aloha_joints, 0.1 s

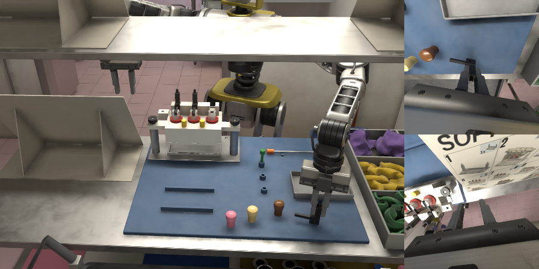R joints 119 37 -109 83 -67 92 23, 493 -205 1111, 0 0 -100, 34 -94 0, 36. L joints 91 43 -102 48 -84 72 -170, 604 410 943, 17 1 -98, -8 100 0, 13. Torso joints 431. Base. Camera 1380 448 1637, -77 -35 -54, -40 91 -2
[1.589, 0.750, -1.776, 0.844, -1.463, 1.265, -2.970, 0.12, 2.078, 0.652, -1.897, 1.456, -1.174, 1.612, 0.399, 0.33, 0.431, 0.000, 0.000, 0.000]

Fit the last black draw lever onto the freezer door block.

[1.633, 0.762, -1.770, 0.872, -1.469, 1.309, -2.956, 0.00, 2.078, 0.652, -1.897, 1.457, -1.174, 1.611, 0.400, 0.33, 0.431, 0.000, 0.000, 0.000]
